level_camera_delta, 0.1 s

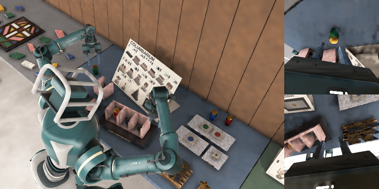R 111 1117 796, 0 100 0, 76 0 -65, 45. L -250 1210 1299, 8 94 -34, 97 0 23, 47. Base. Camera 1308, 3 75 66, 100 -4 0

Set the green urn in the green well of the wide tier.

R529497479500503499500 L500500500511511502500
